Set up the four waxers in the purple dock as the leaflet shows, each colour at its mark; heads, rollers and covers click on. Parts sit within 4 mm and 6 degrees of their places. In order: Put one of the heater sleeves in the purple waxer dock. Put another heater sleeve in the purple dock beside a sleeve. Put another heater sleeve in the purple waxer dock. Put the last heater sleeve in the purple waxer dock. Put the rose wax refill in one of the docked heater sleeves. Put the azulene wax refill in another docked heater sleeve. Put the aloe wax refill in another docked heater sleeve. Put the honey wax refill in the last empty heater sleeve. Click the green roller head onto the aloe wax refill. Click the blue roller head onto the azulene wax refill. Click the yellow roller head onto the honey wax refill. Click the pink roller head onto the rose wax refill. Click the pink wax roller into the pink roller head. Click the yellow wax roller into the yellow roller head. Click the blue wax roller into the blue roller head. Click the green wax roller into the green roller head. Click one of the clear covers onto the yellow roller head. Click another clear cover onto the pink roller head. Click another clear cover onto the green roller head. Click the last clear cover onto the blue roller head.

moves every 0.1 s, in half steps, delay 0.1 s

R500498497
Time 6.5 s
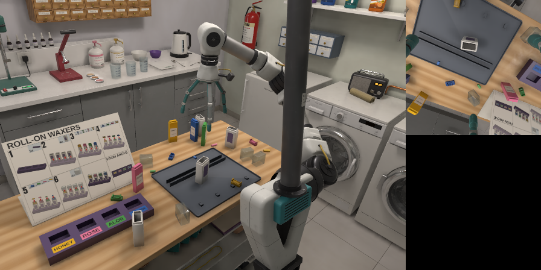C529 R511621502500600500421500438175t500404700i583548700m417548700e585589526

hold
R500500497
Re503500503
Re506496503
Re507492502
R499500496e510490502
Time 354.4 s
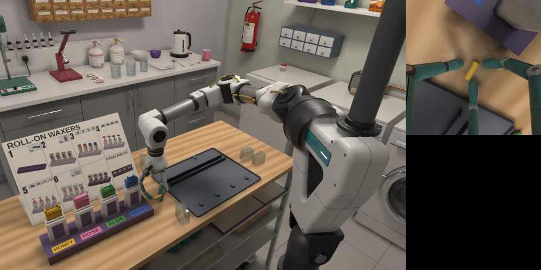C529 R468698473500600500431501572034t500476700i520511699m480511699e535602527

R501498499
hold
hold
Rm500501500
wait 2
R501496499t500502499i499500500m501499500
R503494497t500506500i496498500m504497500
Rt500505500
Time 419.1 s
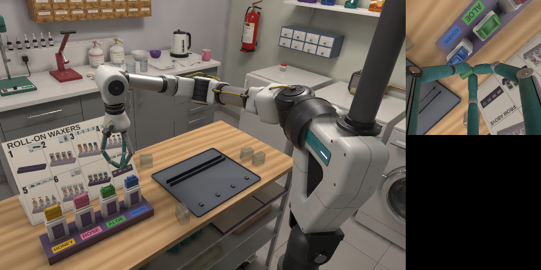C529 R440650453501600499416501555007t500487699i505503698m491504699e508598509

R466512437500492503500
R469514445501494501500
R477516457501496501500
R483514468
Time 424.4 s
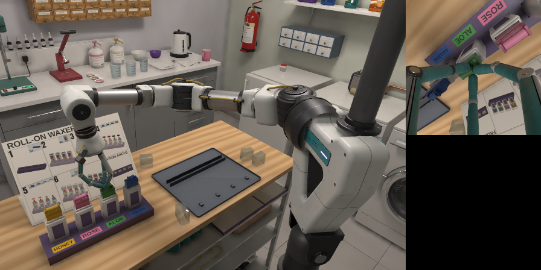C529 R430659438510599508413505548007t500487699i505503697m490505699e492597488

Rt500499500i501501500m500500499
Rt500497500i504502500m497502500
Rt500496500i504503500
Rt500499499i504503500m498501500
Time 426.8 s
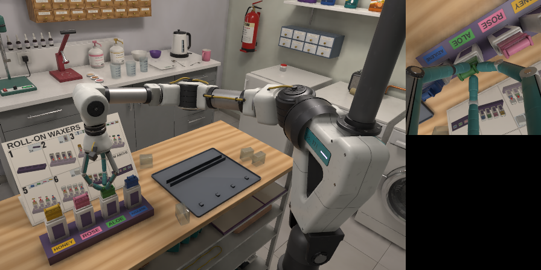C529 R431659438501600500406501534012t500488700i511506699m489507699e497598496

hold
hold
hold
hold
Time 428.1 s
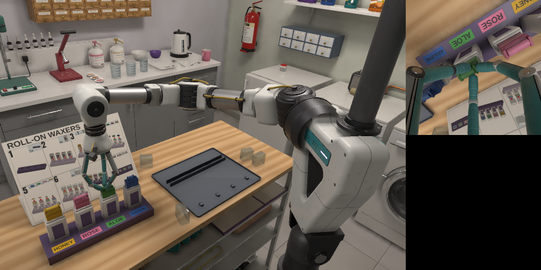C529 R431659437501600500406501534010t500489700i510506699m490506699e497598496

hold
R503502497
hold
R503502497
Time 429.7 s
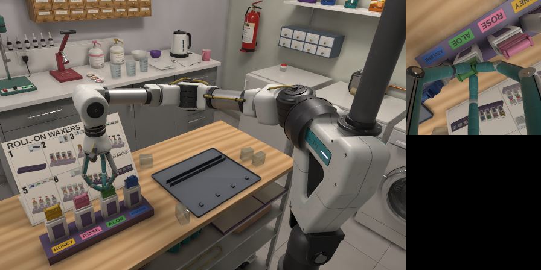C529 R431660438501600500406501534011t500488700i510506699m490506700e496598496

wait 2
Rt500498499i502501500m499500499
Rt500496499i503502500m497501499
hold
R504498498t500498500m496502500
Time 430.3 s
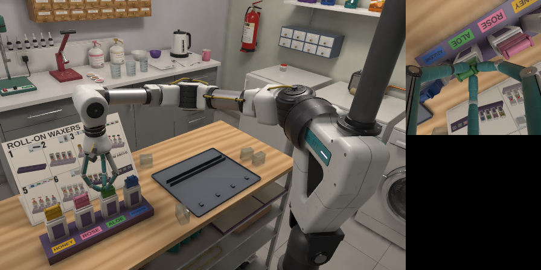C529 R431660437501600500406501534015t500485699i512507699m488506699e497598496

Rm498501500
R504494498m500501500
hold
R503494497t500503500i496498500m504498500
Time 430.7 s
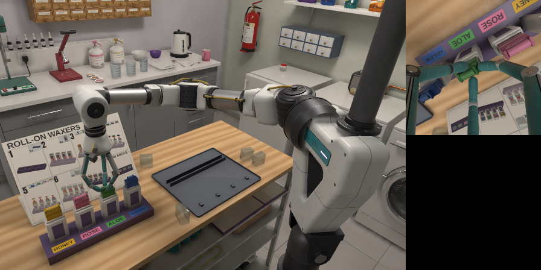C529 R431660438501600500406501534019t500484699i513507699m486508699e497598496

hold
Rt500503500i496498500
Rt500503500m503498500
Rt500503501
Rt500501500i496498499m503498499
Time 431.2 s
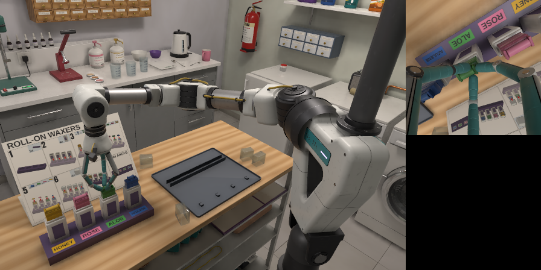C529 R431660437501600500406501534010t500489699i509505699m490506700e497598496

Rt500504498i491495497m508495497
hold
Rt500505498
Rt500503499i495497498m506497498
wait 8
R503496497
hold
hold
hold
R503494500
hold
Ri494498498
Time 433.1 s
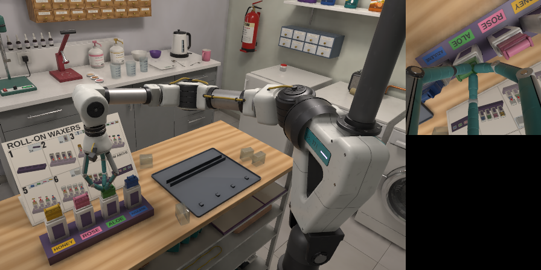C529 R431659437501600500406501534006t500490698i507504699m491505699e497598496

Rt500502500i496499499
R503498497i496498499
hold
hold
Rt500502499i496498498m505497498
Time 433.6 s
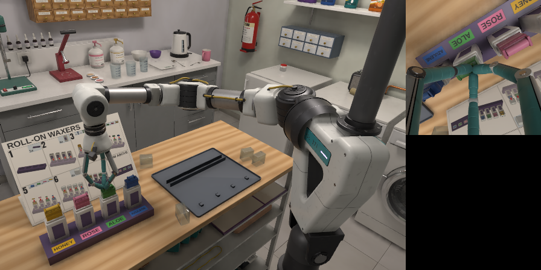C529 R431659437501600500406501534001t500492698i504502698m493504699e497598496

Rt500503499i495497498m506497498
Rm506496498
Rt500503499
hold
hold
R504498498t500502499i496498498m505497498
R504494498t500499500i501501500m501499499
R503490497t500491501i510506501m492504500
R501486499t500489502i512507502m490506501
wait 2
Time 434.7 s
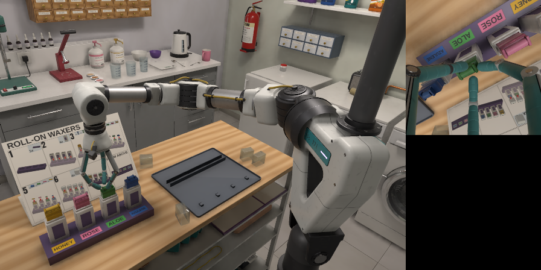C529 R431657437501600500406501534021t500482699i514508699m486508699e496598496

hold
hold
R504482504500502500500t500498500i503502500m498501500
R509468514500504500500
R519460539500512500500t500493500i507504500m493504500
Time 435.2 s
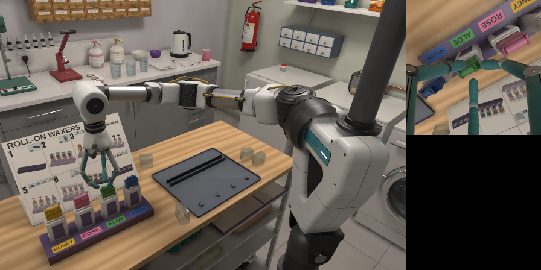C529 R431656438501600500406501535028t500480700i518510700m483510699e496597496

R529464564501518501500t500489500i509505500m490505500
R539474589501526501500
R543482601500530500500m496502500
R545490608500532500500
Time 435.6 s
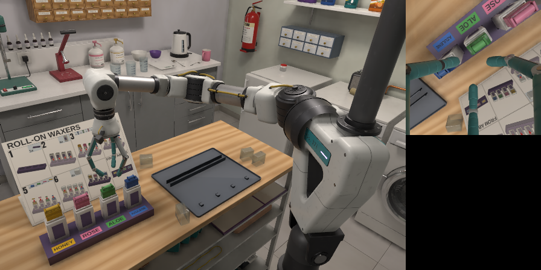C529 R436651450500600500411500546049t500469700i527515700m473515699e502594504

R545492608500532500500t500498500i502501500m498501500
R544494607500532500500t500493500i506504500m494504500
R541496607500534500500
R535502607500536500500
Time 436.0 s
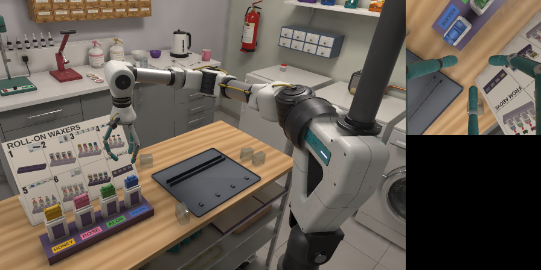C529 R443649470500600500422500563059t500464700i531518700m469518699e515592517

R530508610501536499500
R523512612501538499500
R521514614500538500500
R521514614500540500500
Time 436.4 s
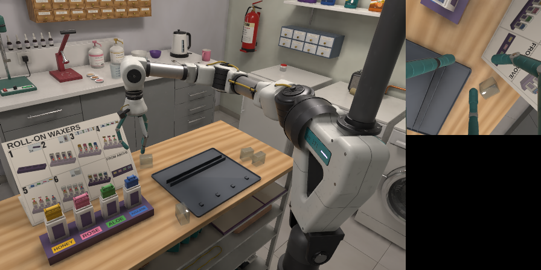C529 R448652491500600500439500579064t500461700i533519700m467519699e528590525

R521516614500540500500
R518520611501538501500
R513526606501536501500
R499540594501532501500
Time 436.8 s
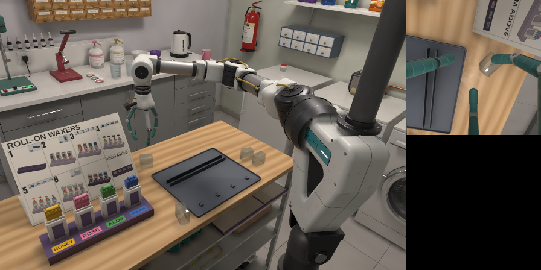C529 R451655511500600500460500592064t500461700i533519700m467519699e538588530

R486556579500526500500
R477570555500518500500
R478576537503512500500
R485566519
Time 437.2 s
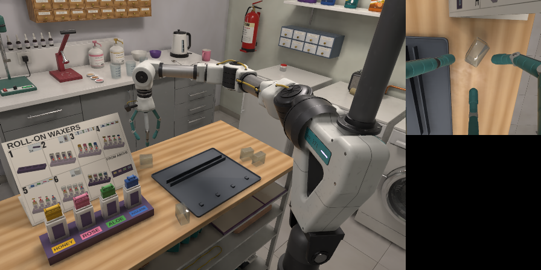C529 R448666525501600499475501597064t500461700i533519700m467519699e538589530

R493554507
R499538501
R503528500
R501514499
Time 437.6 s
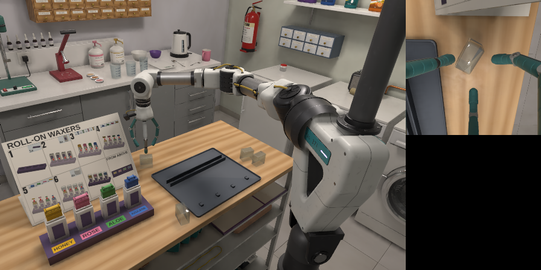C529 R447676527500600500476500597064t500461700i533519700m467519699e536593529

R503506497
hold
hold
R503496497499502501500
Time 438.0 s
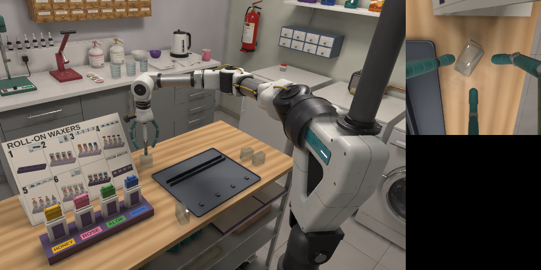C529 R446678527500600500476500597064t500461700i533519700m467519699e536593529

hold
hold
R503504497500498500500
R503512497
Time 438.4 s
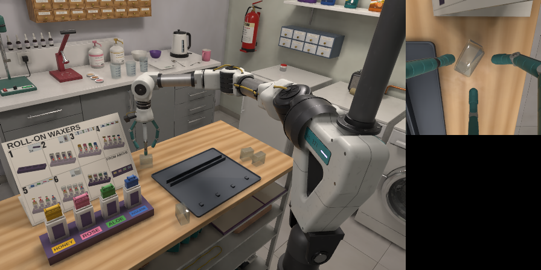C529 R446678527500600500477500597064t500461700i533519700m467519699e536593529

R503524497
R504530496500498500500
R504532496
R503532497
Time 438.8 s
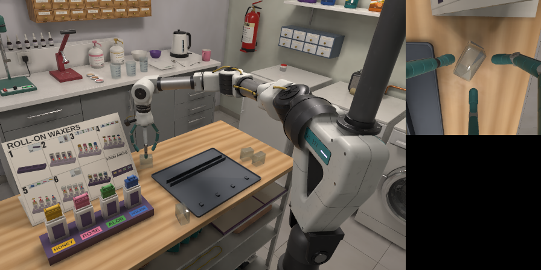C529 R447683527500600500476500597064t500461700i533519700m467519699e535594529

R503526497
R501520499
R503512497
R503506497
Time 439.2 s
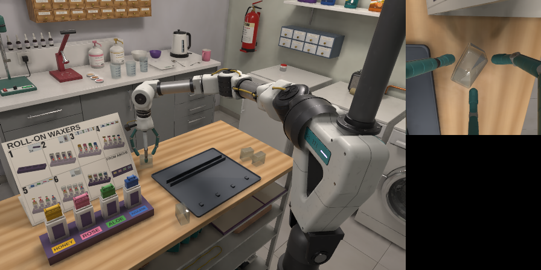C529 R446688527500600500476500597064t500461700i533519700m467519699e535596528

R503502497
hold
hold
hold
Rt500503500i497498500m502499500
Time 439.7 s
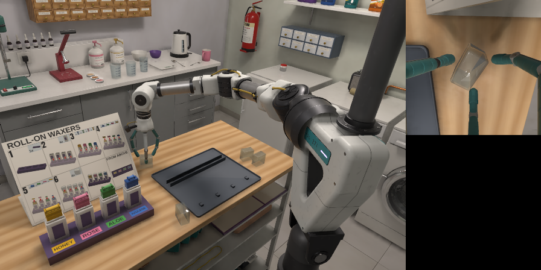C529 R446689527500600500476500597064t500461700i533519700m467519699e535597528

Rt500506500i496497500m504497500
Ri495497500
Rt500506500i495497500m504498500
Rt500506500i495497500m504498500
Rt500506500i495497500m504498500
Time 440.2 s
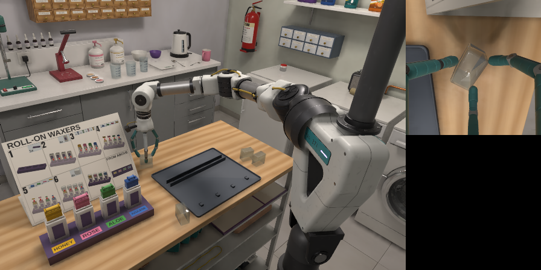C529 R446689527500600500476500597052t500468700i528516700m471516699e535597528

Rt500501500i499499500m504497500
Rm504497500
Rm504497500
Rm505497499
hold
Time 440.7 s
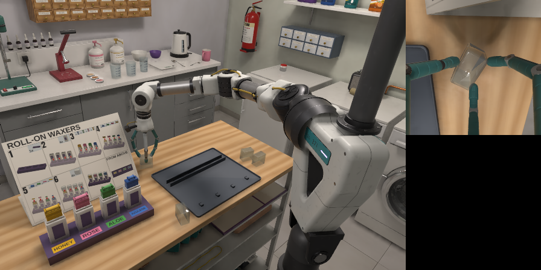C529 R446689527500600500476500597047t500469700i526515700m475515700e535597528

Rm505497499
hold
hold
Rm504496500
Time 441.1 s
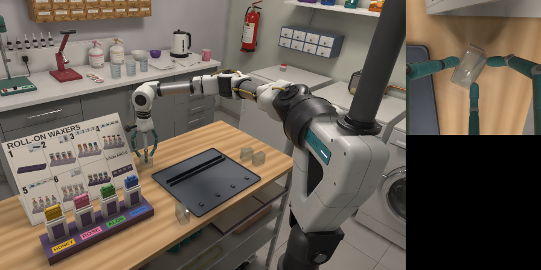C529 R446689527500600500476500597046t500469700i526515700m477515700e535597528

hold
Rm504496500
Rm505495499
Rm506495499
hold
Rt500502499
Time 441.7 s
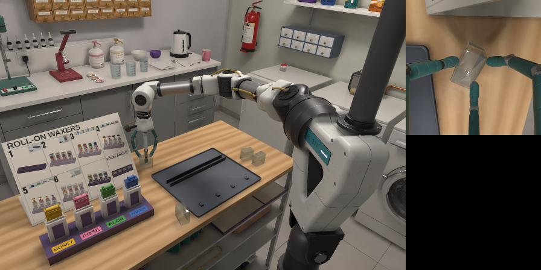C529 R446689527500600500476500597045t500468700i526515700m479514700e535597528

Rm506495499
hold
Rt500501499
Rm506494499
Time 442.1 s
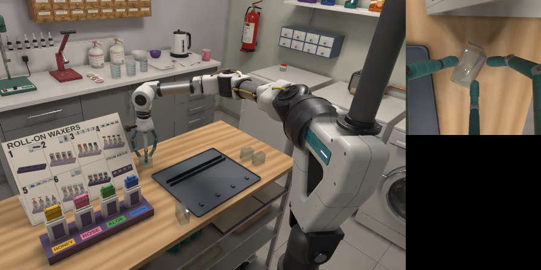C529 R446689527500600500476500597045t500467700i526515700m481513701e535597528

Rt500501500
Rt500501500m506494499
Rt500501500
Rm506494499
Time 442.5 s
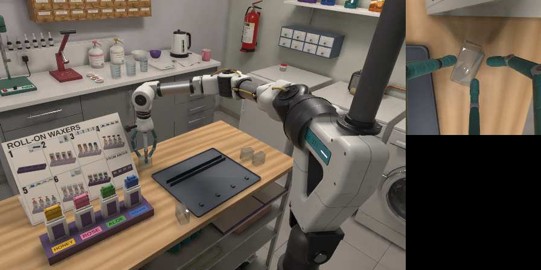C529 R446689527500600500476500597044t500464700i526515700m484512701e535597528

Rt500501500
Rm506494499
Rm506494499
Rm506494499
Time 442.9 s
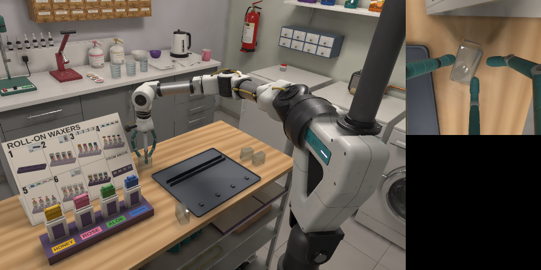C529 R446689527500600500476500597044t500462700i526515700m486510701e535597528

Rt500502499m507494498
Rm507493498
Rt500502499m507493498
Rt500501500
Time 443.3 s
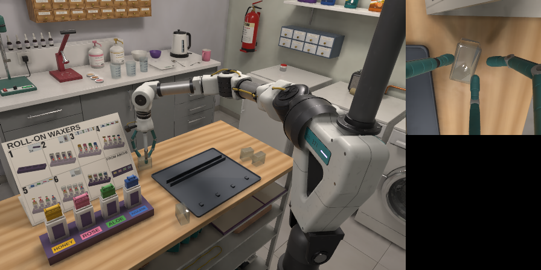C529 R446689527500600500476500597042t500460700i526515700m490509701e535597528

Rt500501500m506494499
Rt500501500m505494499
Rm506493499
Rt500507499i492495498m507492496
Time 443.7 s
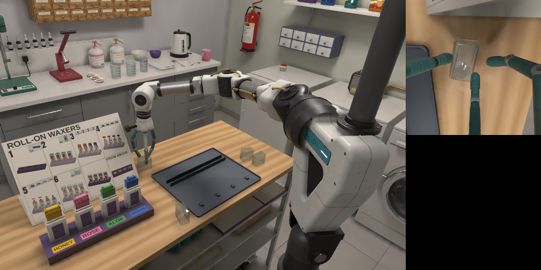C529 R446689527500600500476500597042t500458700i526515700m494507701e535597528

Rt500515497i483490495m515488492
Rt500523495i476486492m522483487
Rt500522495i482490493m520483488
Rt500523495i486493495m518480489
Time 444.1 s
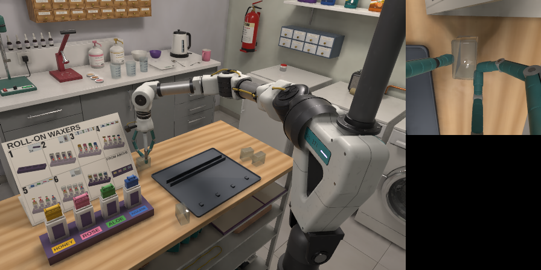C529 R446689527500600500476500597027t500461699i511505695m503508698e535597528

hold
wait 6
Rt500511498i493497498m508489495
Rt500499500i500500501m500500501
Ri501500500m499500500
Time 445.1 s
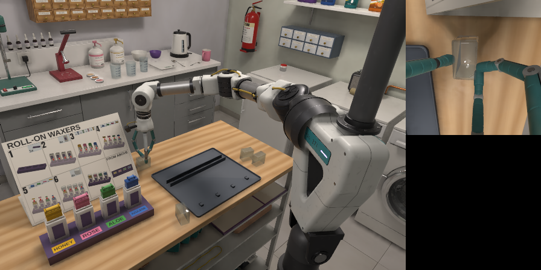C529 R446689527500600500476500597027t500462699i511505696m503509698e535597528

Rt500499500i501501500m499500500
Rt500499500i502501499m499500499
Rt500498500m498500499
Rt500491500i513508502m485503500
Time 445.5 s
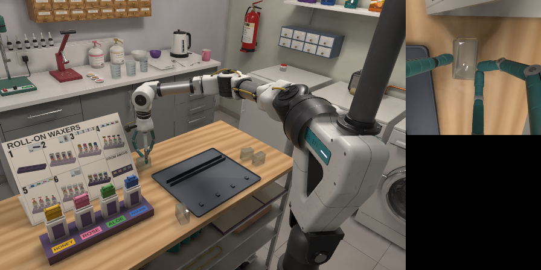C529 R446689527500600500476500597031t500459699i513506696m501510698e535597528

Rt500486500i520513503m474507501
Rt500488501i520513503m471510502
Rt500495501m475509501
Rt500501500i506504500
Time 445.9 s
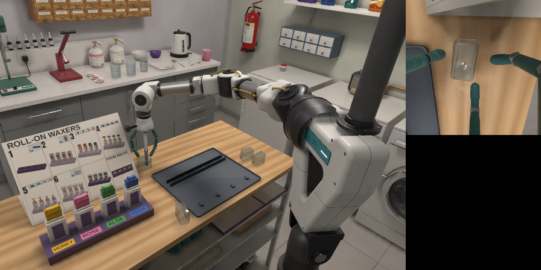C529 R446689527500600500476500597071t500445699i534519699m474518700e535597528

Rt500504500i502502501
Rt500504500
Rt500504500
Rt500504500
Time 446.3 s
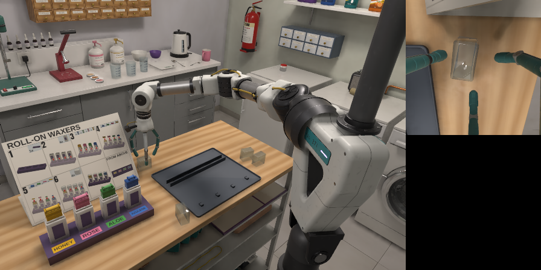C529 R446689527500600500476500597078t500449699i537522700m463522699e535597528

Rt500504500
Rt500504500
Rt500505500
hold
Rt500502500
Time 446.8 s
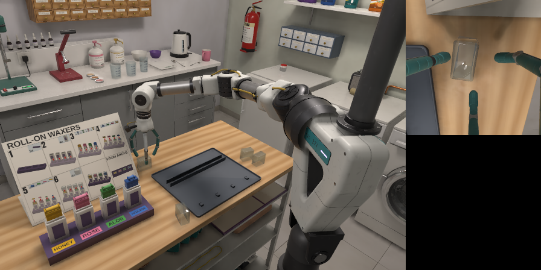C529 R446689527500600500476500597075t500455699i537522700m463522699e535597528

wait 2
R504496496500502500500
R505498491500504500500t500501500i499499499m501499500
R504498487500508500500m500499500
R503498484500510500500t500503500i498498500m502498500
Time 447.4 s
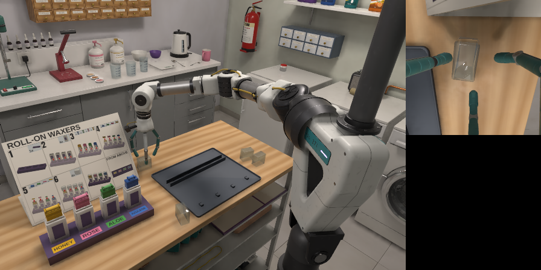C529 R447689526500600500477500597072t500457699i536521699m463521700e535597528

R505496483500512500500t500503500i496498500m504498500
R505496483503512500500t500509498i489494498m511494498
R505498486t500504500i497498500m503498500
R504498487500506500500t500503500i497498500m503498500
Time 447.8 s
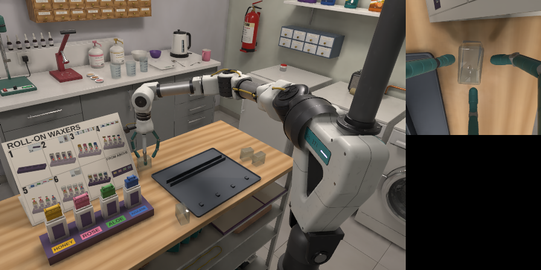C529 R447689524500600500484500599056t500464698i529517698m471517699e535597528

Rt500508500i491495499m510495499
R503496494500504500500t500504500i498499500m502499500
Rt500507499i492496499m508496499
Rt500498501i504503501m495502501
